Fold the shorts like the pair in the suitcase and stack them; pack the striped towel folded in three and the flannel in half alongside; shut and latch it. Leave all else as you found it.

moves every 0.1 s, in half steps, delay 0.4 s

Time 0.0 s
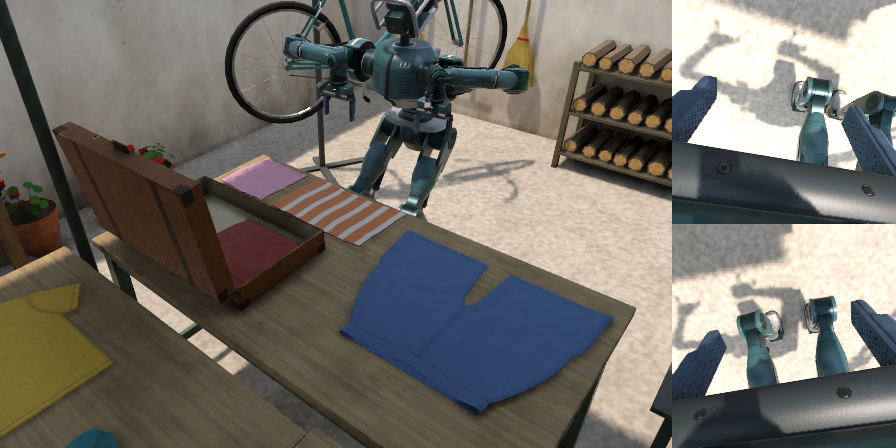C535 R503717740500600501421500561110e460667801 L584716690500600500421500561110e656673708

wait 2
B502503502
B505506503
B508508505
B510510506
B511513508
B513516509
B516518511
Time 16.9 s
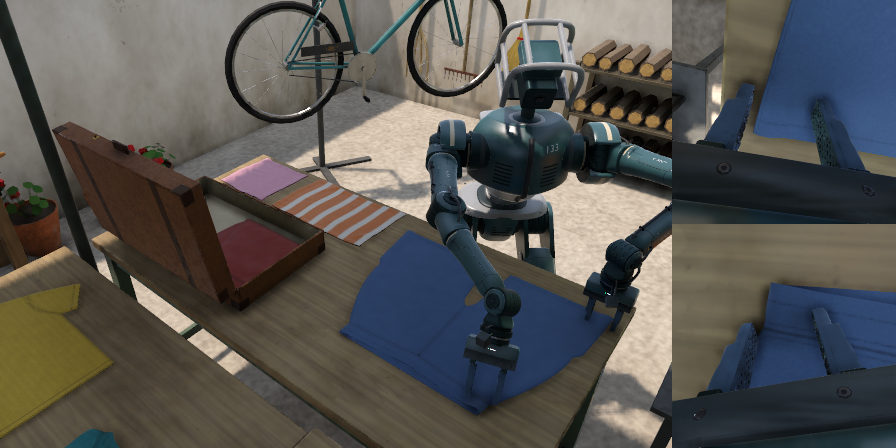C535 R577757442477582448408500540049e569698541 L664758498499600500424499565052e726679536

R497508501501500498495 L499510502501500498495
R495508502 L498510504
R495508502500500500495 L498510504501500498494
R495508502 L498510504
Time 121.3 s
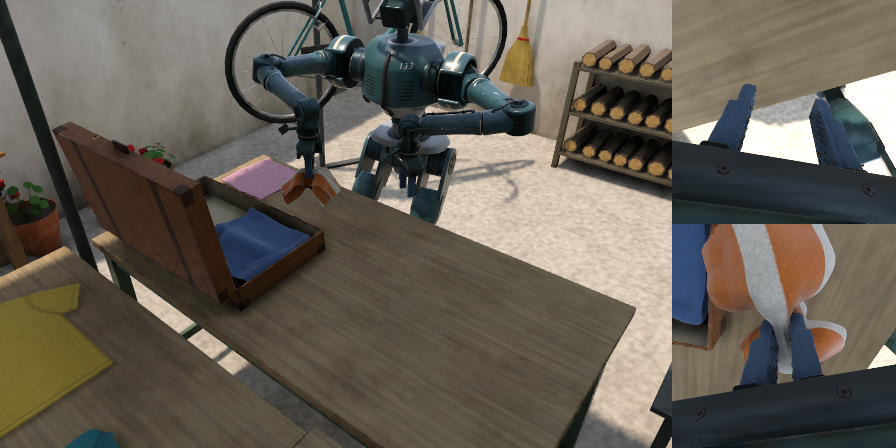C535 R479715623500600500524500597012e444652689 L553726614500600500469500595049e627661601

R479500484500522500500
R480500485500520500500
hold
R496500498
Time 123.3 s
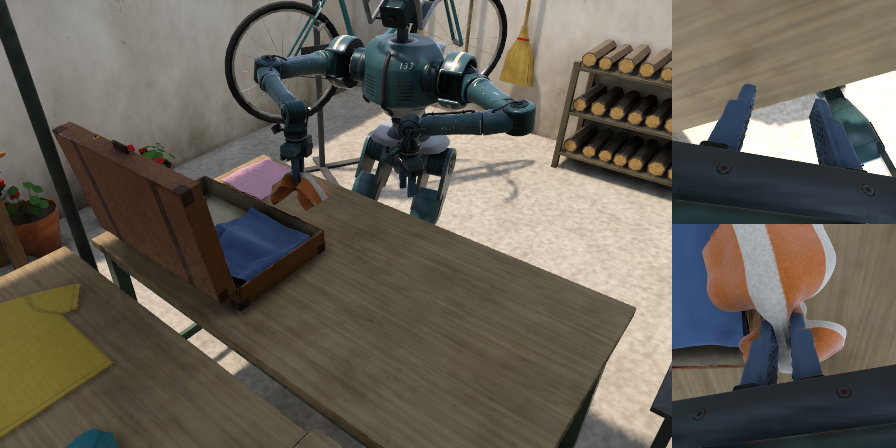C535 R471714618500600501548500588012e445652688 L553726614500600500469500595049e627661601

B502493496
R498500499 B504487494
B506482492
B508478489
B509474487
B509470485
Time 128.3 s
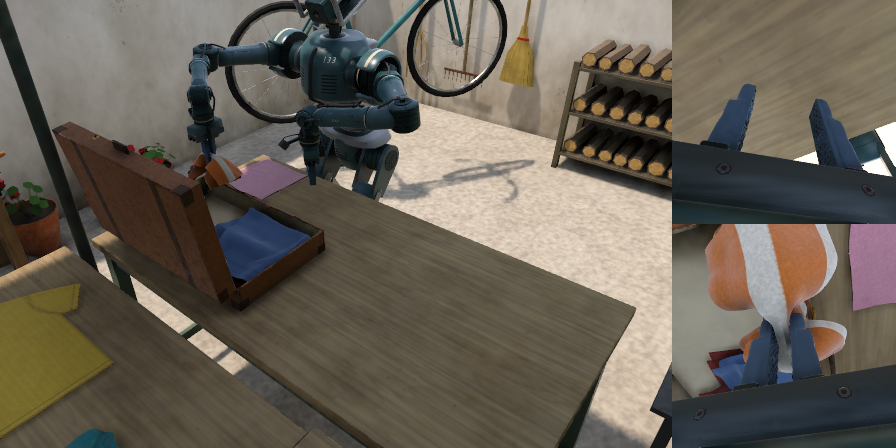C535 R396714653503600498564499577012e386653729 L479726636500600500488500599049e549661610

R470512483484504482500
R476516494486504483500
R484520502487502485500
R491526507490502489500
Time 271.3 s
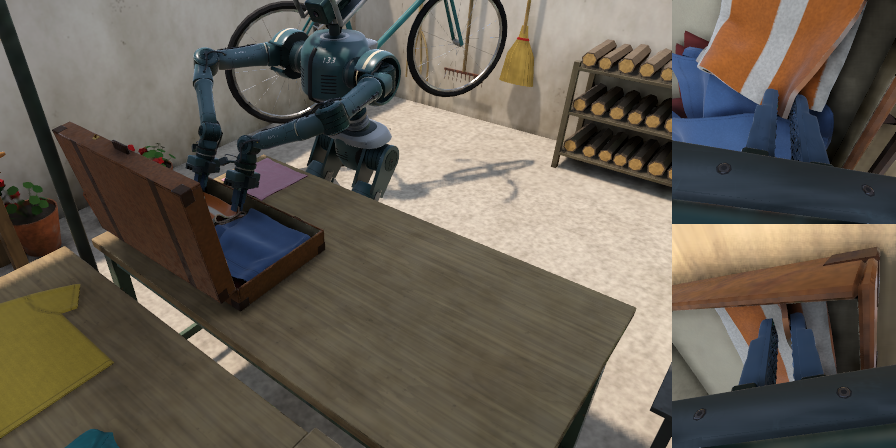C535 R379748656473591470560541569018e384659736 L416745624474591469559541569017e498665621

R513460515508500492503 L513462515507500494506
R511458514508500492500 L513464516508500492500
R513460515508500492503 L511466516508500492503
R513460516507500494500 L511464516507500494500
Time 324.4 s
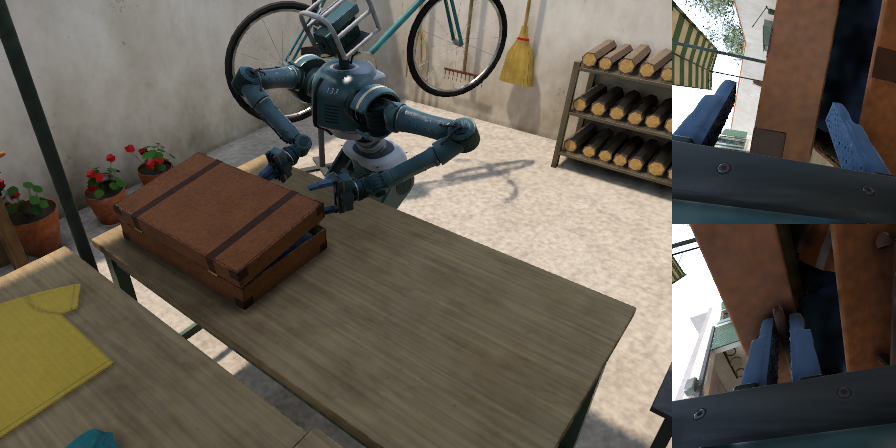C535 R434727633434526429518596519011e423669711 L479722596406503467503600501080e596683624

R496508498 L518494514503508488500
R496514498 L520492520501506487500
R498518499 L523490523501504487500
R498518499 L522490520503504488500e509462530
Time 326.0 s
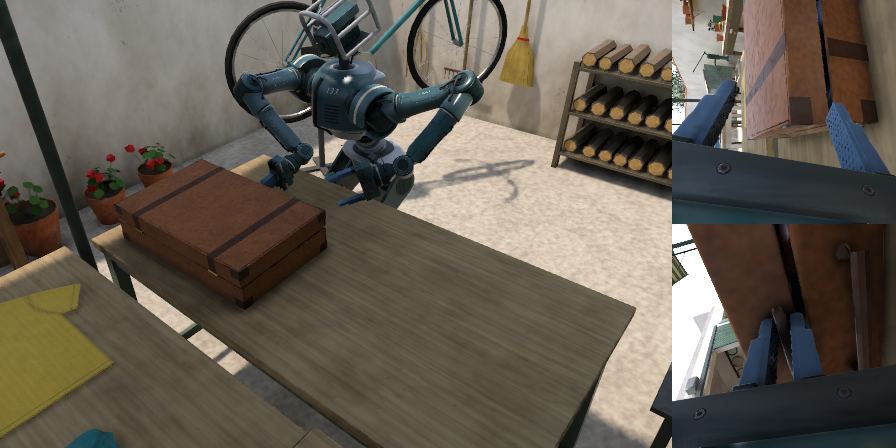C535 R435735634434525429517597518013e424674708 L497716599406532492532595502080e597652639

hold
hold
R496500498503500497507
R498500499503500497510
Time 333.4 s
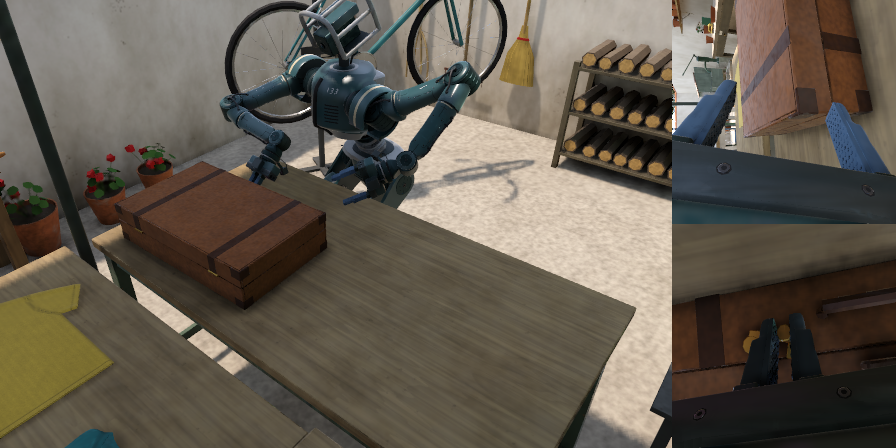C535 R423746650449564443577504436011e403703738 L500715598407536493536593502080e594647641

R500480500487500485500
R497480501487500485500
R497480503488500488500
R494482504492500492500
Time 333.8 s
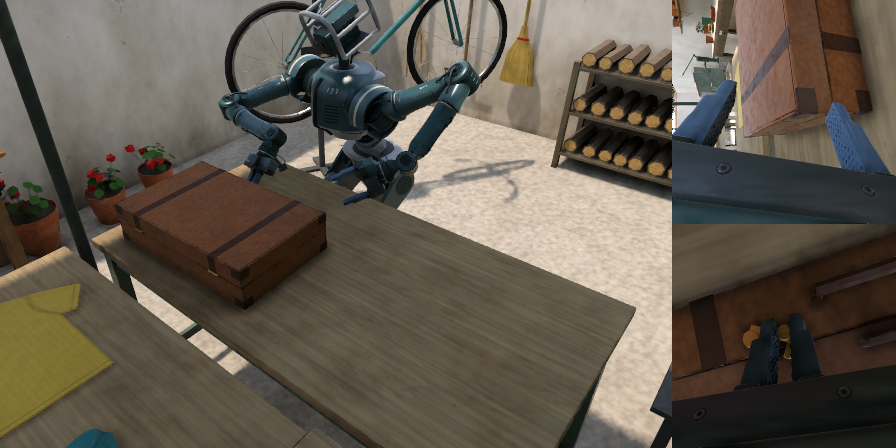C535 R423744650456564437576490436011e401704742 L500715598407536493536593502080e594647641

R494484504
R493484506
R493486506
R493490506
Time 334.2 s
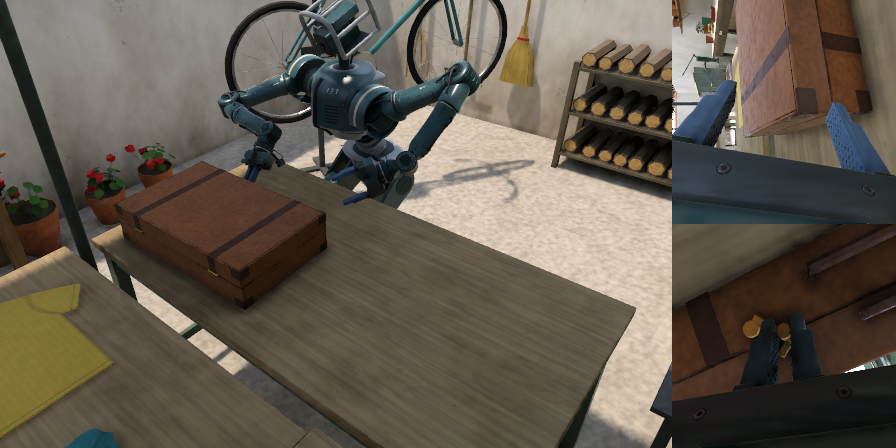C535 R422740650462563432574477437012e399705748 L500715598407536493536593502080e594647641

R493490506
R493492506
R493494506
hold
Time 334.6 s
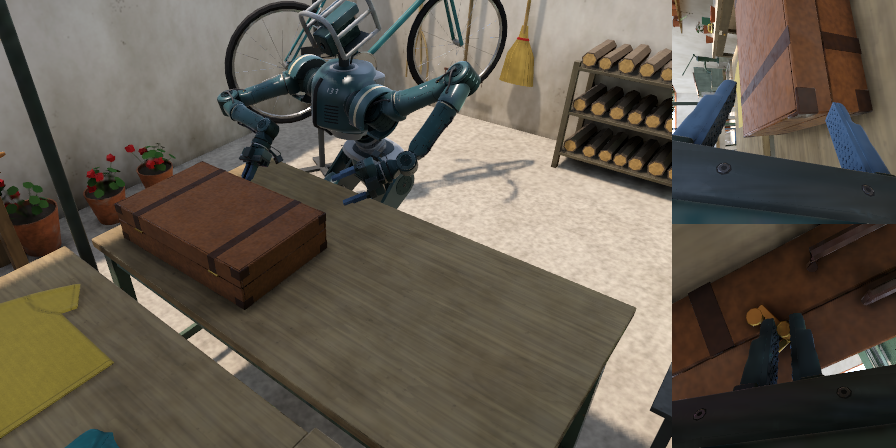C535 R420738651463563432574476437012e398703751 L500715598407536493536593502080e594647641

hold
hold
R497498503
R496498505498500499500
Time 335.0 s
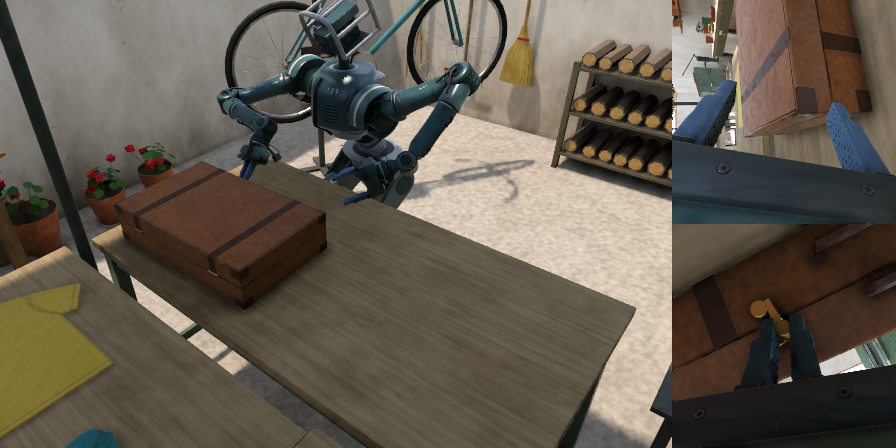C535 R419737653463563432574476438011e398703752 L500715598407536493536593502080e594647641

R496498505497500497500
R496498505
R496500505499502497500
R493500506498502499500
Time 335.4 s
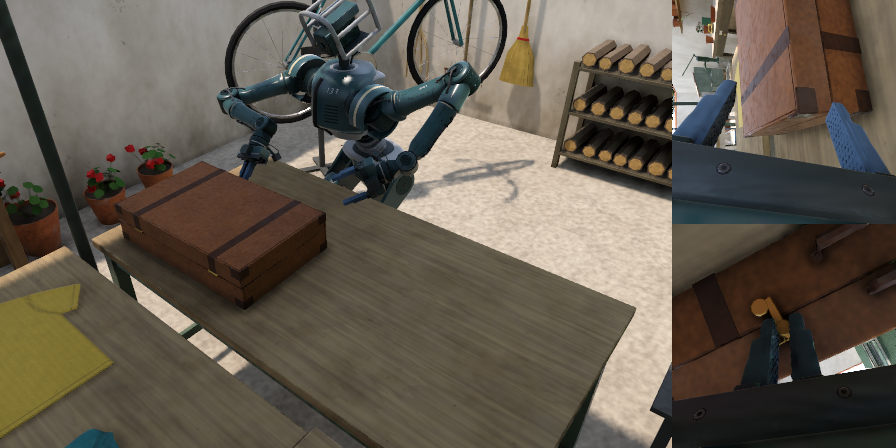C535 R419737653463563431574476438011e398702753 L500715598407536493536593502080e594647641

L500500500
hold
hold
hold
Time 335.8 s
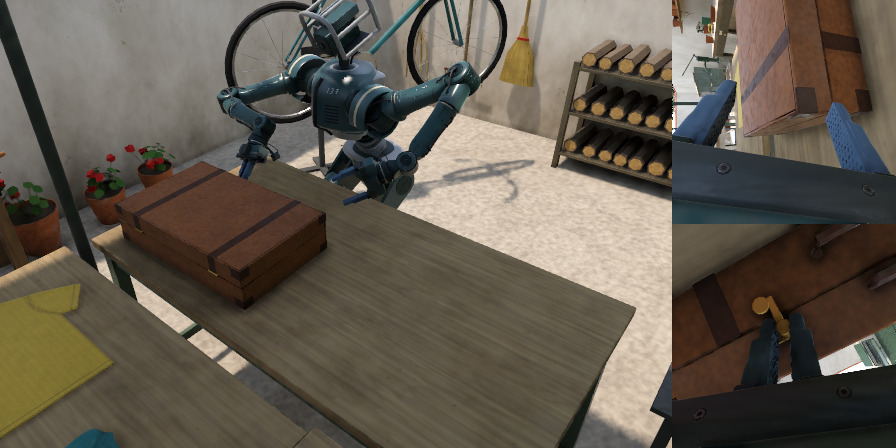C535 R418736653465562430574473438011e397703755 L500715598407536493536593502080e594647641

hold
R496500505502502501513
R495498507
R498496510502502501525
R510484522
R518470534500500500520e495482517
R521462542e493476521
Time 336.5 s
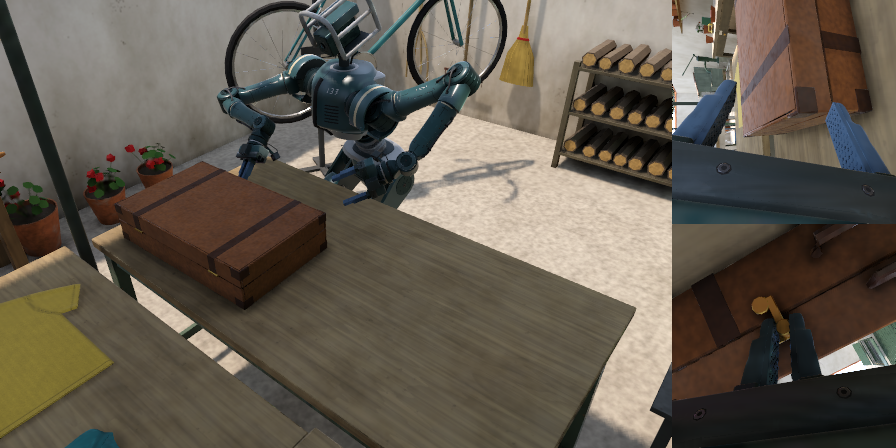C535 R418736653465562430574472439012e397703756 L500715598407536493536593502080e594647641

R520464539500500500514e494478519
R516472533e495482517
R514476528500500500506
R512480523
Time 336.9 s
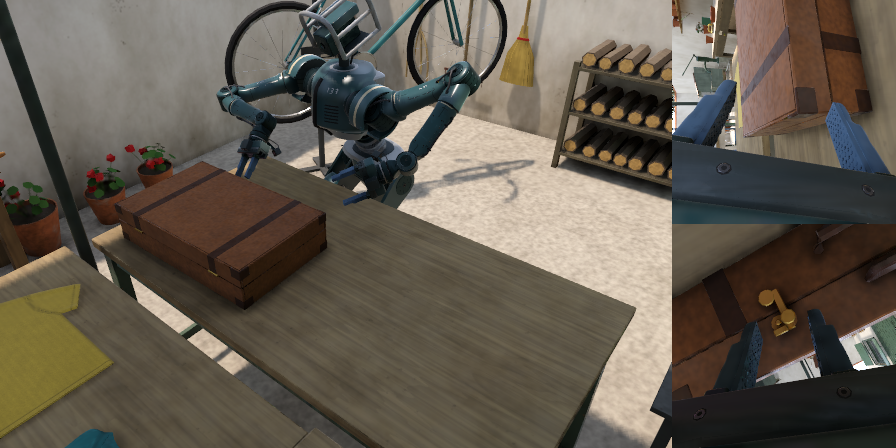C535 R420733658464562430574473438046e397701758 L500715598407536493536593502080e594647641

R510484517
R507492509
R501498503
hold
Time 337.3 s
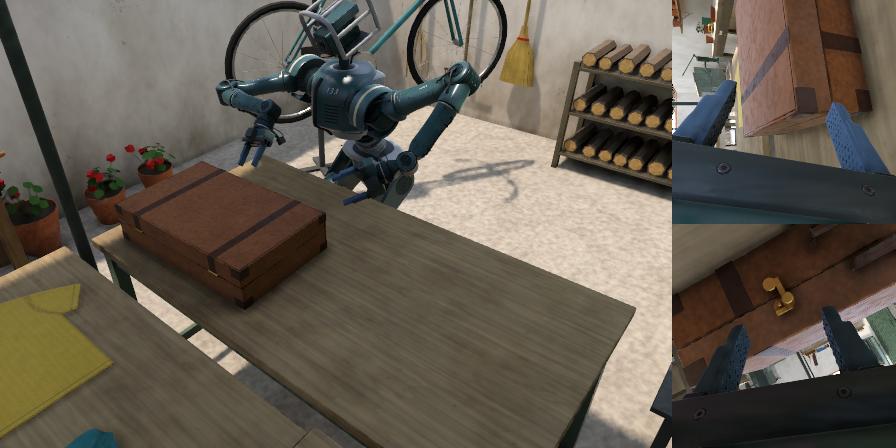C535 R423726666465562430574473438065e395697762 L500715598407536493536593502080e594647641

hold
R500500500 B499500500
B491500500
L500500500 B477500500
B462500500
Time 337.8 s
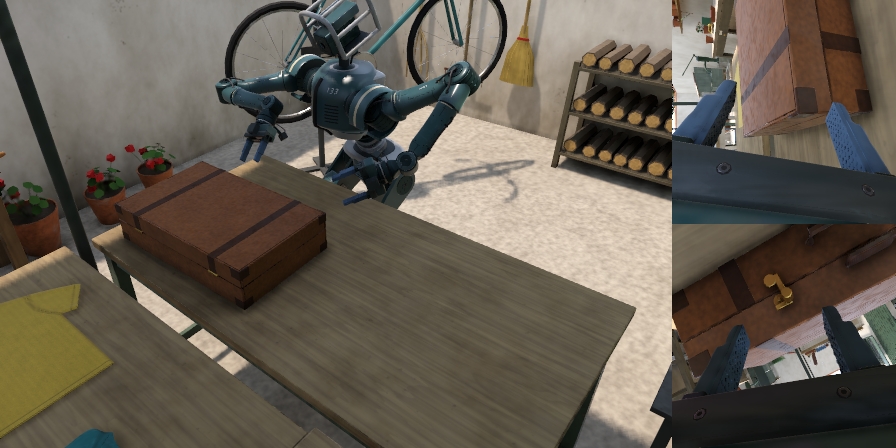C535 R425724668465562430574473438065e395696763 L500715598407536493536593502080e594647641

B450500500
B445500500
B445500500
B451500500
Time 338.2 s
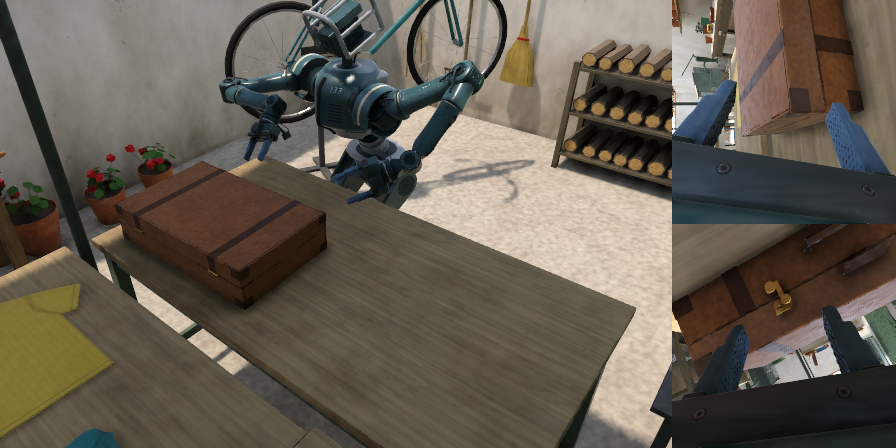C535 R430724671465562430574473438065e399696765 L505715601407536493536593502080e598647643

B462500500
B478500500
hold
hold
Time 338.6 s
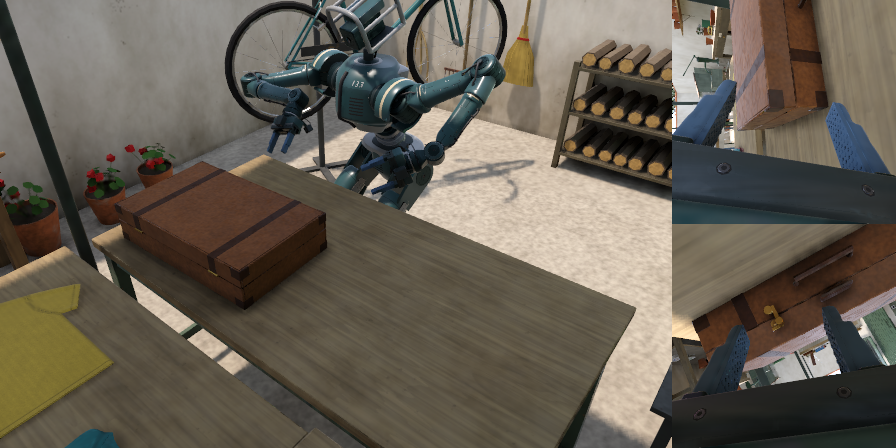C535 R449724684464562430574473438065e417696778 L524715614407536493536593502080e616647655

hold
hold
hold
hold
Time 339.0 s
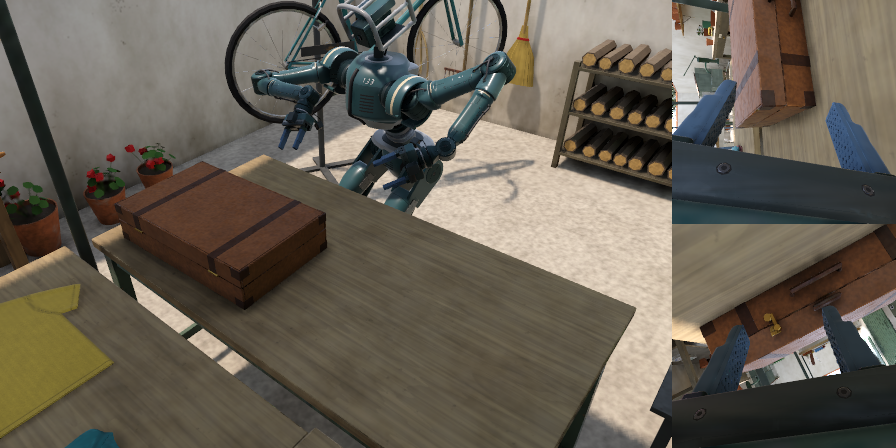C535 R456724689464562430574473438065e427696784 L531715619407536493536593502080e626647662

hold
hold
hold
hold
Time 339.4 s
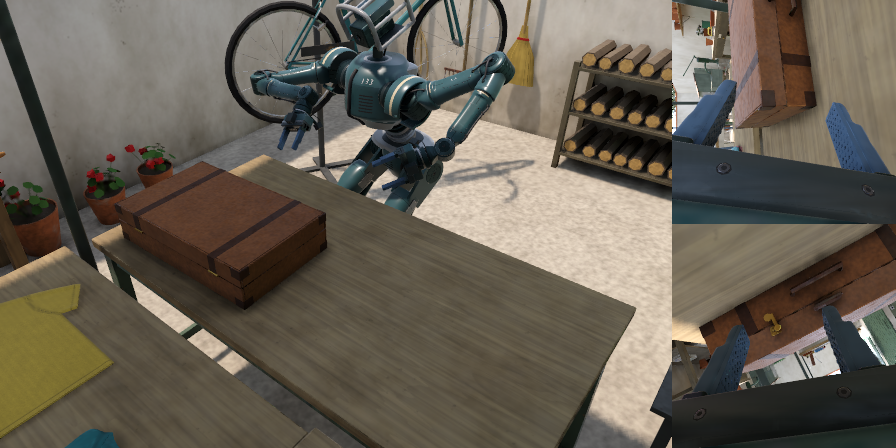C535 R456724689465562430574473438065e426696784 L531715619407536493536593502080e625647661

hold
hold
hold
hold
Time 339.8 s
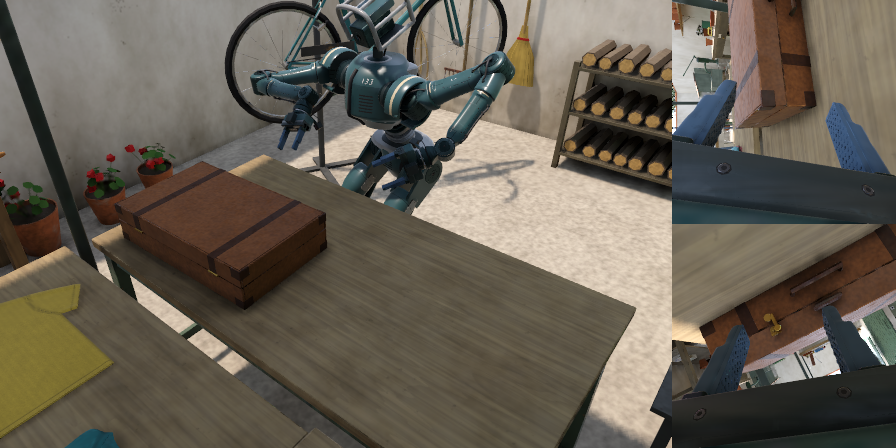C535 R456724689465562430574473438065e426696784 L531715619407536493536593502080e625647661

hold
hold
hold
hold
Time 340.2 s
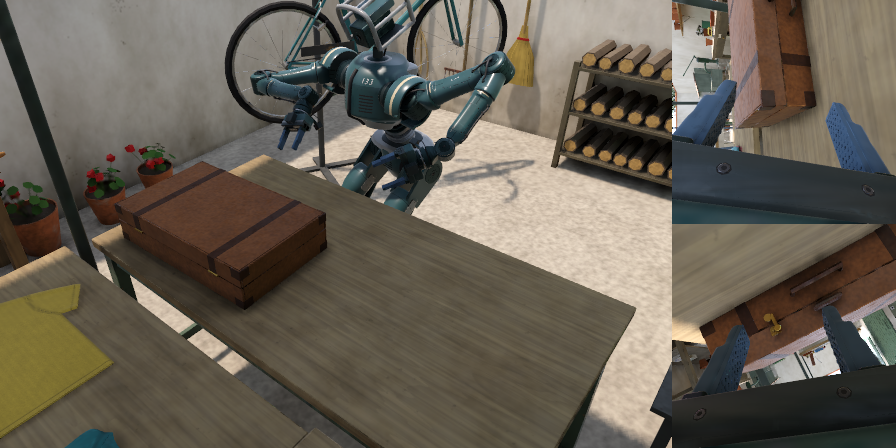C535 R456724689465562430574473438065e426696784 L531715619407536493536593502080e625647662

done
